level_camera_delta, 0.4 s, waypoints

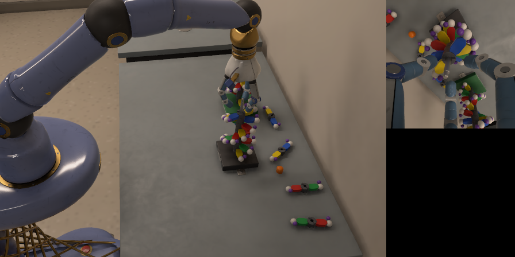R 130 683 820, 4 100 -5, -56 6 83, 44, tips 0 -30 146, 26 15 146, -25 15 146. Base. Camera 1675, 0 69 72, 100 0 0

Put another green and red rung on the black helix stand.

R503453465504514503501t500500500i500500500m501499500 B500499500
